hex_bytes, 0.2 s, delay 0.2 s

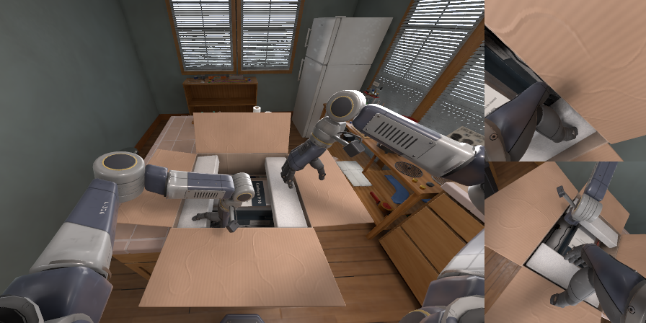R 198 381 341, 34 94 0, -94 34 0, 80, tips 15 -1 124, 21 94 126, 4 94 125, -12 95 122, -28 96 106. L -150 560 293, -92 38 0, -38 -92 1, 51, tips 15 -11 125, 21 -77 126, 4 -77 125, -13 -78 122, -27 -79 109. Base. Head 0 41. Camera 1670, 0 66 75, 100 0 0

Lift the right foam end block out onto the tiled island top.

8008008008008008002A8800800800800800800800800800800800800800800800800800800800800800A8D8176D57BF8018767EA7FF8427EB7FF8157F5800800800800800800800800
